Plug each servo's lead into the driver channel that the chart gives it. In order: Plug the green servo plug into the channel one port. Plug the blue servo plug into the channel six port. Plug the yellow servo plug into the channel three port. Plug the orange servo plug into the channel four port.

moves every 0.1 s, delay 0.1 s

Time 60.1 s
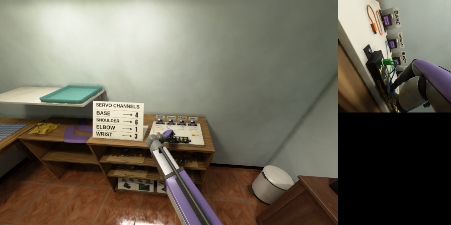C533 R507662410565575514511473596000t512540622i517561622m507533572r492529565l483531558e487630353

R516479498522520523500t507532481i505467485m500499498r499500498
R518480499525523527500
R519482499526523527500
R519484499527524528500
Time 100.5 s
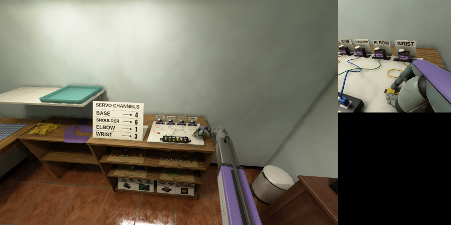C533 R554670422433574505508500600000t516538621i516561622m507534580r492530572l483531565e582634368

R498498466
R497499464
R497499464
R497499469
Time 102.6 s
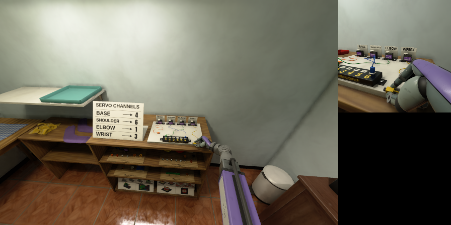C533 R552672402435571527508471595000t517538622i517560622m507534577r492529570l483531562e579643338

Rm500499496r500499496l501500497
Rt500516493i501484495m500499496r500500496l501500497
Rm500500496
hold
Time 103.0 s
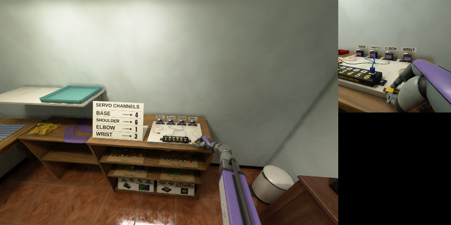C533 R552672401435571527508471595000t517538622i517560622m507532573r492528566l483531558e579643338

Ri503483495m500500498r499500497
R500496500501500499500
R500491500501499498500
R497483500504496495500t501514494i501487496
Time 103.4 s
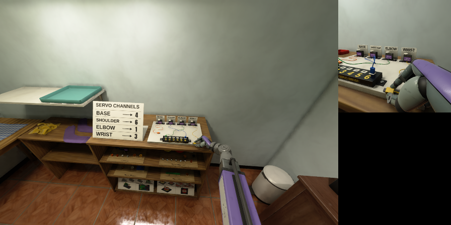C533 R552671402435572527507471595000t516537622i517559622m507533570r492528564l483531557e579642338

R493476501508492489500t502510496i500493498
R485473501512486482500t503509497i500495499r500501499l500500501
R479474502516482476500i500496499m500500501
R474476503519479473500t502511496i500494498m500500502l500500502
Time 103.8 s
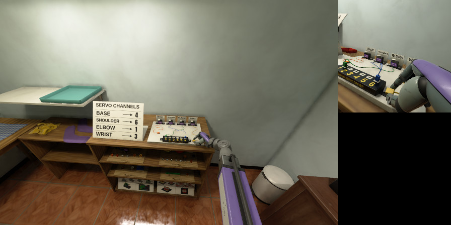C533 R549663402445579527489461591000t516536622i517559622m507532570r492529564l483531557e577635339

R471477503521478472500t502512495i501492498m500500501l501500501
R470478503521477471500t502513495i502489497
R469481503521477471500t501513495i502487497m500500499l501500500
R467487506520477471500t501514494i502484495
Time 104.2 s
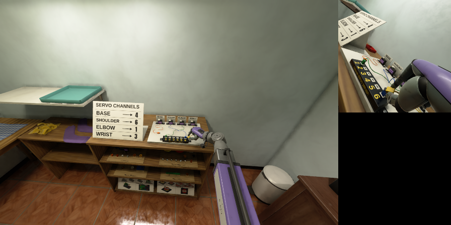C533 R540656404465587535453451574000t517538621i516561622m507532571r492529564l483531557e569626343

R464494509520478471500t502516494i503483495m500500499
R461501512520478471500t502516493
R461504512521478471500
R461506512520477472500l501500500
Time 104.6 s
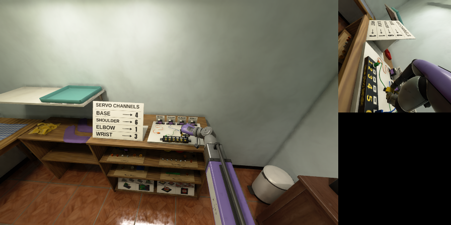C533 R527653408486585551418461543000t517538622i517560622m507533570r492529564l483531557e557621348

R463507511520478473500
R471509509516482477500
R481512505512487483500
R491513502507492490500
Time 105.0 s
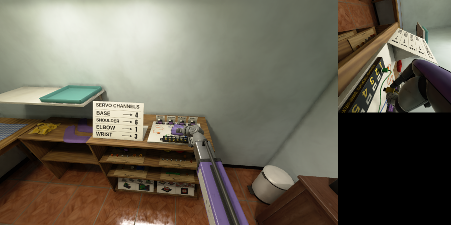C533 R513656413499571570401490508000t516538621i518560622m507533570r492529564l483531557e544621353

R498511500504496495500t502514494i501486496m500500499r499500498
R500507499502498498500t502509497i500491498
R501503498t501507497i499493498m500500501r499500499
Rt501508497i500494498l501500502
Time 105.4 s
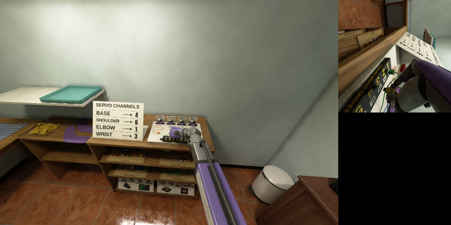C533 R511660414500567574400497502000t517537622i517560622m507533570r492529564l483531557e542625354

R501499499t501509497m500500502
Rr500501500
hold
hold
R500500499501501498500
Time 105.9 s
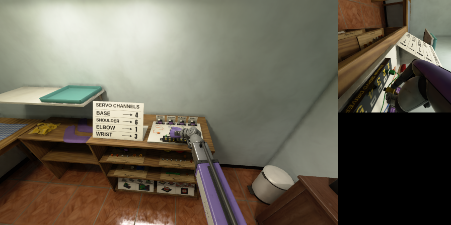C533 R511661414499567574400497502000t517537622i516560622m507532572r492530565l483531558e542625354

R500501498502503496500
R499503497502503495500
R500502497502503495500
R500501498502502497500
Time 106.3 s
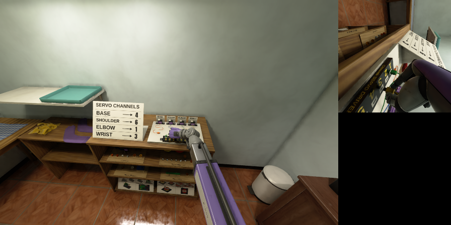C533 R511662413505566575400502505000t517537622i516560622m507532572r492530565l483530558e540625352

hold
hold
R501499499
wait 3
R501500499
hold
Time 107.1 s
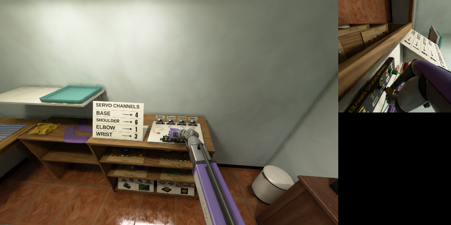C533 R511662413507565576400504506000t517537622i516560622m507532572r492530565l483530558e538626351

hold
hold
R501500499500499500500
R501502499499498501500
R502503499500498502500
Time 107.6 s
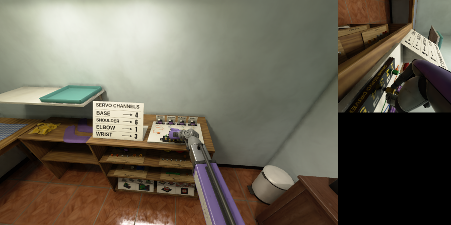C533 R511662413507565576400504505000t517537622i516560622m507532572r492530565l483530558e538626351

R502503499500499503500t500510497m500500501
R502503499500500504500
R502503500500500504500t501511496i501492498
R502503500500500503500t502512495i501490498m500500499r499500498l501500500
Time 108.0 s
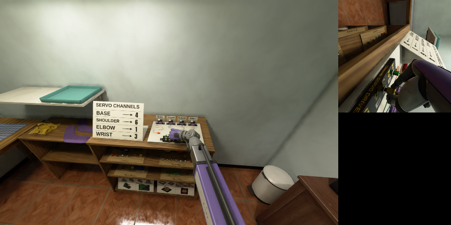C533 R511663413503565576400500504000t515537622i516560622m507532572r492530565l483530558e540627351

Rt504514494i502488497m500500498
R501501500t504514494i502486496
Rt505516493i503484495
Rm500500499r500500498
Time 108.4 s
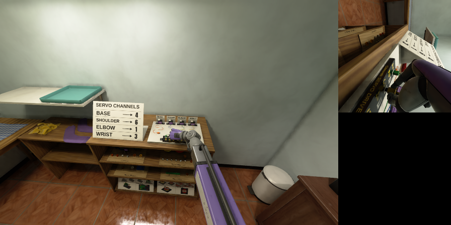C533 R512664413502565576400498504000t514539621i516561622m507533571r492529565l483530557e541629351

R501500500t505516493
R501498500l500501500
R500497500
R500496500
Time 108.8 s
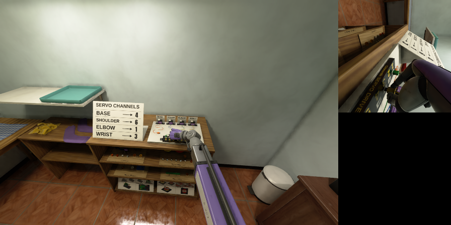C533 R512663413502565576400498504000t516539621i517561622m507533570r492529564l482531557e541628351

R500496500t503514494i501486496l501500500
R501496500t502509497i500491498
Rt501507497i500493498l501500501
Ri501492498m500500501l501500502
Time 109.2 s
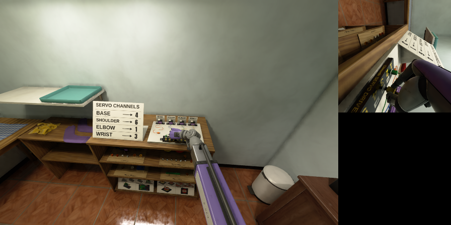C533 R511662413502565576400498504000t517538621i516561622m507533570r492529563l482531556e541627352

Rm500500502r499500500
Rl501500502
R500499499501500497500
R500499499502501494500
R500499499502501493500
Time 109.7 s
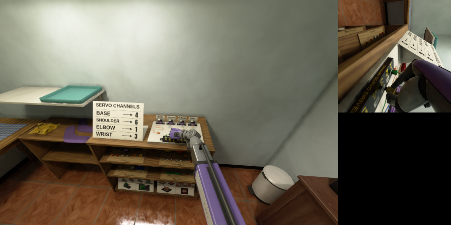C533 R512662413502565576400499504000t517538621i516561622m507533572r492529564l482531558e541627351

R500499499502501493500
hold
R500499499501500497500
hold
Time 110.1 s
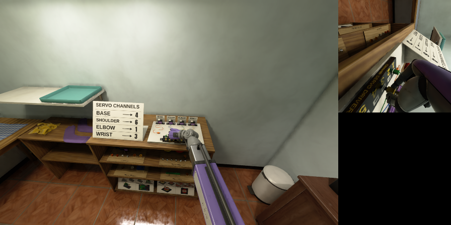C533 R511662413509563577400507505000t517538621i516561622m507533572r492529565l482531558e538626350

hold
R501500498501501500500
R500502498502501500500
R500503498
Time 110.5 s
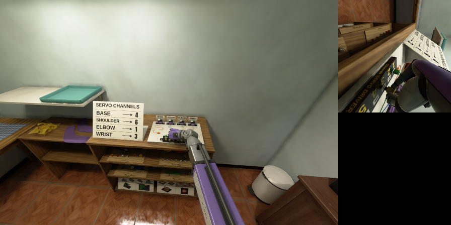C533 R512662413510562578401508506000t517538621i516561622m507533572r492529565l482531558e537626350

R501503499502500502500
R502503499501500503500
R502503499501500504500
R502502499500500503500t501509497i502490498r500500499
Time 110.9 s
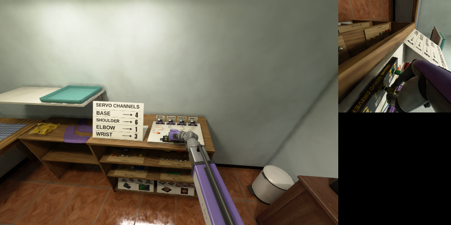C533 R512664413509560579400506506000t516538621i516561622m507533572r492529565l482531558e538628349

Rt502510496i502488497m500500499l501500500
Rt502512496i502486496
Rt503513495i502484495m500500498r500500498
Rt504514494i503483495l501500500
R501501500500500502500t504515494i503482495
